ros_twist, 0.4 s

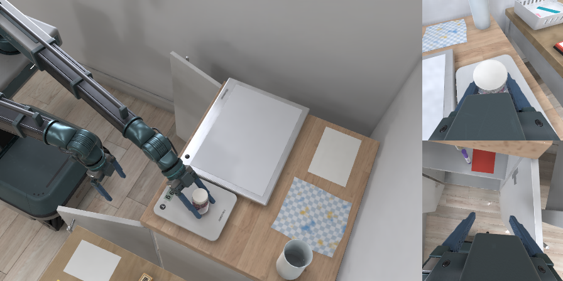R 655 -128 715, 27 2 -96, 5 -100 0, 80. L 964 -92 791, 74 -19 -64, -25 -97 0, 53. Camera 1172 -545 1997, -21 48 -85, 90 44 3

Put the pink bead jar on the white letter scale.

right_twist: {linear: {x: 0.000, y: 0.000, z: 0.000}, angular: {x: 0.00, y: 0.00, z: 0.00}}
right_gripper: {position: 0.080}
left_twist: {linear: {x: -0.002, y: 0.000, z: -0.001}, angular: {x: 0.00, y: 0.00, z: 0.00}}
left_gripper: {position: 0.080}
